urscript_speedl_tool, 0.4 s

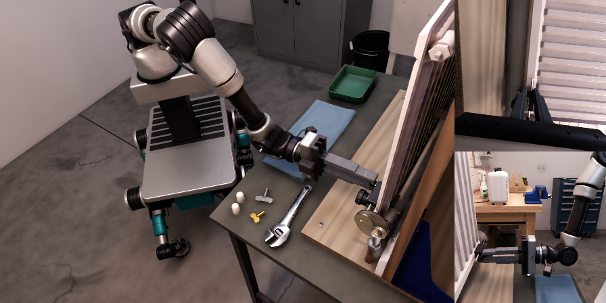R 215 624 458, 78 0 -63, -3 -100 -4, 18. Camera 1483, -13 71 69, 98 18 0

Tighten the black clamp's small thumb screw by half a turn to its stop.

speedl(in_tool([0.000, -0.002, 0.000, 0.00, 0.02, -0.06]), a=5)
rq_move(237)
